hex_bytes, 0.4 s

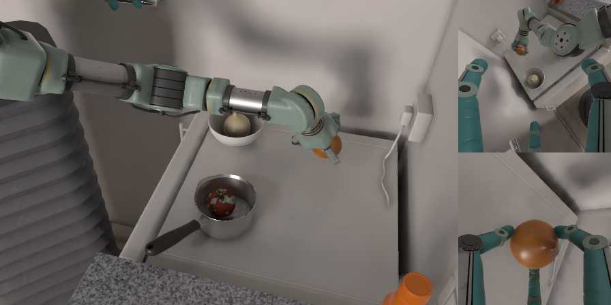R 234 720 813, 41 80 45, 91 -31 -27, 64, tips 0 -42 146, 34 20 146, -34 19 146. L -198 387 945, 66 65 -38, -50 -1 -87, 142, tips 0 82 147, 71 -41 147, -71 -41 147. Camera 739, 0 68 74, 100 1 0

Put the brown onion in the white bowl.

98C5A368495A8DA4E3A6B8008008008008008008008008007FA7FF7F8800800800000800800800800800800800800800
